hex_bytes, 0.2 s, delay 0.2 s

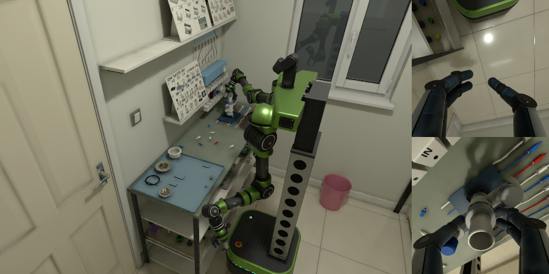R 206 1040 2101, 1 100 0, 85 -1 53, 53, tips 0 -36 145, 12 34 146, -12 35 146. L 74 1305 880, 0 100 0, 68 0 -73, 26, tips 0 22 146, 12 -21 146, -12 -21 146. Base. Camera 1980, 0 56 83, 100 0 0

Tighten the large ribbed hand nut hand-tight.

7F980180080080080093A800800800800800800800800800800800800800800800CB0800800800800800800800800800800800800
